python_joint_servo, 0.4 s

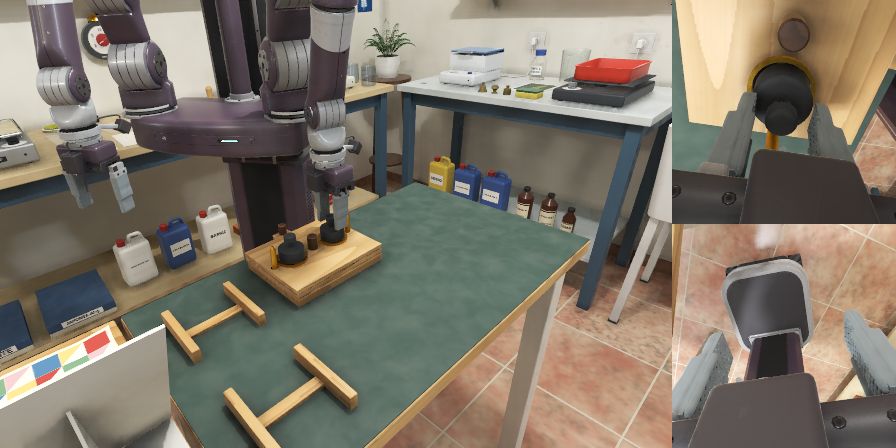R joints -14 12 30 122 0 17 14, 328 -121 160, 0 0 -100, 0 -100 0, 94. L joints 44 21 38 138 0 -17 -76, 178 303 88, 0 0 -100, -53 -85 0, 45. Torso joints 760. Base. Camera 905 550 490, -84 -28 -48, -29 96 -5
right.servo_j([-0.246, 0.211, 0.520, 2.121, 0.000, 0.291, 0.246])
right.gripper.move(0.094)
left.servo_j([0.764, 0.374, 0.669, 2.406, 0.007, -0.304, -1.333])
left.gripper.move(0.045)
torso.move(0.760)
base.move(0.000, 0.000, 0.000)

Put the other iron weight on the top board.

right.servo_j([-0.246, 0.211, 0.519, 2.121, 0.000, 0.292, 0.247])
left.servo_j([0.771, 0.257, 0.576, 2.492, 0.011, -0.179, -1.345])
left.gripper.move(0.058)
